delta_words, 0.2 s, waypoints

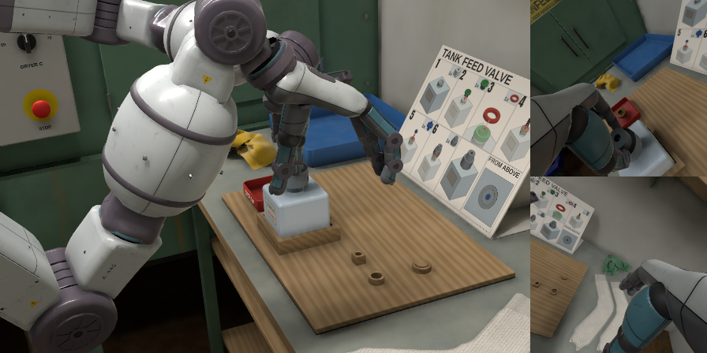R 57 408 856, 1 100 0, 98 -1 18, 119, tips 21 -13 152, 30 130 154, 6 130 155. L 10 557 1250, 0 100 0, 17 0 -98, 21, tips 22 -28 153, 23 -84 155, 9 -54 93. Base. Camera 732, -3 43 90, 100 7 0

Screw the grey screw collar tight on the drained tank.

R right 0 tipaway 0 L right 0 tipaway 0 close 18t500495499i500507498m500500499 B501501500
